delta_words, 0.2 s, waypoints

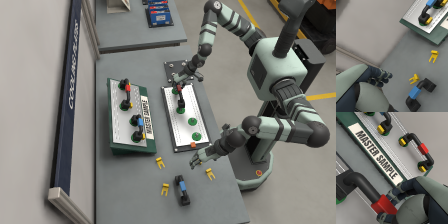R 66 1066 974, 0 100 0, -99 0 -17, 18, tips 13 24 104, 20 54 105, 5 54 105, -8 36 47. L 149 957 471, 0 100 0, 99 0 17, 81, tips 13 10 103, 18 -89 104, 3 -89 105, -11 -90 102. Base. Camera 1199, 0 80 60, 100 0 0

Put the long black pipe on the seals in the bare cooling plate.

R left 2 down 6 tipaway 0 close 15t501513496i499494498m500494497r500499501 L right 0 tipaway 0 B500500500
